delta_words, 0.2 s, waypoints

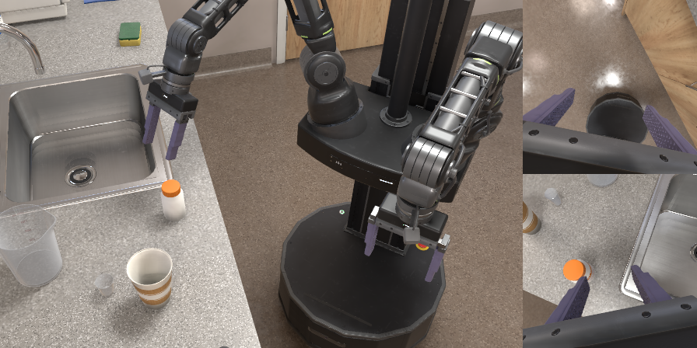R -232 920 979, -30 90 -30, -75 -2 67, 68. L 264 913 655, 0 100 0, -87 0 50, 110. Camera 1071, 0 72 70, 100 0 0

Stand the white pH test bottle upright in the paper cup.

R right 40 down 9 near 43 tipnear 7 cw 3 tipleft 5 L right 0 tipaway 0
